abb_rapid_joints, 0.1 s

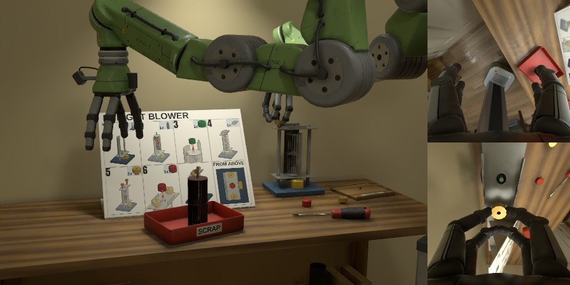R joints 22 28 37 49 129 148 -52, 601 -370 1080, 7 13 -99, -89 45 0, 19, tips 18 -17 145, 18 18 146, -18 5 141, -18 -5 142. L joints 11 -8 90 33 116 152 -138, 516 279 1113, 0 0 -100, 45 -89 0, 126, tips 18 74 147, 18 -74 147, -18 -74 147, -18 74 147. Torso joints 840. Base. Camera -372 916 1298, 68 -71 -18, -72 -69 0
T_ROB_R: MoveAbsJ [22.2,28.5,36.7,48.5,129.0,147.9,-52.0], vmax, fine, tool0;
T_ROB_R: g_MoveTo 19.4;
T_ROB_R: Set_thumb [18.2,-17.2,145.4];
T_ROB_R: Set_index [18.4,18.3,146.1];
T_ROB_R: Set_middle [-18.4,5.1,141.4];
T_ROB_R: Set_ring [-18.4,-4.9,141.5];
T_ROB_L: MoveAbsJ [10.9,-7.9,89.8,32.7,116.3,152.5,-138.2], vmax, fine, tool0;
T_ROB_L: g_MoveTo 126.1;
T_ROB_L: Set_thumb [18.4,74.0,146.6];
T_ROB_L: Set_index [18.4,-74.1,146.5];
T_ROB_L: Set_middle [-18.4,-74.1,146.5];
T_ROB_L: Set_ring [-18.4,74.1,146.5];
Set_torso [840.4];
Set_base [0.0,0.0,0.0];

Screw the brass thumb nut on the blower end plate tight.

T_ROB_R: MoveAbsJ [21.9,29.0,30.8,57.0,128.7,146.5,-23.5], vmax, fine, tool0;
T_ROB_R: g_MoveTo 4.5;
T_ROB_R: Set_thumb [18.3,7.8,132.7];
T_ROB_R: Set_index [18.4,-19.0,125.0];
T_ROB_R: Set_middle [-18.4,-16.9,128.5];
T_ROB_R: Set_ring [-18.4,16.7,127.2];
T_ROB_L: MoveAbsJ [10.9,-7.8,89.7,32.7,116.3,152.5,-138.2], vmax, fine, tool0;
Set_base [0.1,0.0,0.0];
